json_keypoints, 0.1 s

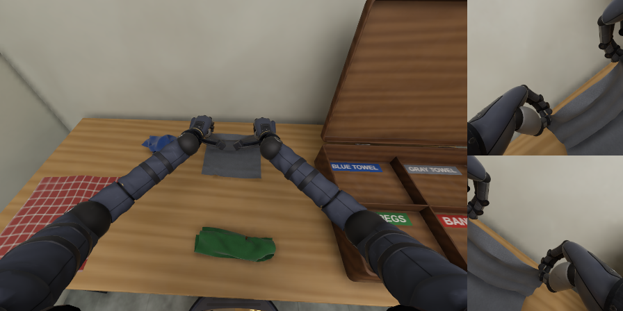R 705 -99 123, 50 0 -86, 86 2 50, 0, tips 16 41 122, 23 54 124, 6 53 124, -10 43 56, -22 42 51. L 719 101 122, 50 -7 -86, -85 15 -50, 0, tips 15 -42 123, 23 -54 125, 6 -53 124, -10 -43 56, -22 -42 51. Base. Head 0 50. Camera 128 0 670, 64 0 -77, 0 -100 0
{"right": {"points": [645.0, -98.9, 227.0, 696.7, -99.3, 118.2, 714.0, -98.9, 128.3], "thumb": [15.9, 41.4, 122.1], "index": [22.8, 54.5, 124.1], "middle": [6.3, 53.1, 123.7], "ring": [-10.4, 42.7, 55.6], "little": [-22.1, 41.7, 51.1]}, "left": {"points": [659.0, 109.0, 225.5, 710.3, 102.2, 116.8, 727.3, 99.2, 126.9], "thumb": [15.2, -41.6, 122.6], "index": [23.1, -54.4, 125.0], "middle": [5.7, -53.4, 124.4], "ring": [-10.3, -43.1, 56.0], "little": [-22.0, -41.9, 50.6]}, "base": [0.0, 0.0, 0.000], "head": [0.000, 0.872]}

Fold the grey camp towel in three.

{"right": {"points": [630.4, -97.1, 221.3, 683.0, -98.5, 113.0, 700.2, -97.9, 123.2], "thumb": [16.0, 46.3, 120.2], "index": [22.8, 51.8, 123.0], "middle": [6.1, 51.3, 122.6], "ring": [-10.7, 42.9, 55.3], "little": [-21.7, 41.7, 51.1]}, "left": {"points": [645.4, 109.0, 219.9, 697.5, 102.2, 111.5, 714.7, 99.2, 121.9], "thumb": [16.6, -49.6, 119.6], "index": [22.3, -50.3, 123.6], "middle": [5.5, -48.9, 122.3], "ring": [-10.6, -42.5, 55.8], "little": [-21.6, -41.9, 50.5]}, "base": [-0.1, 0.0, 0.000], "head": [0.000, 0.875]}
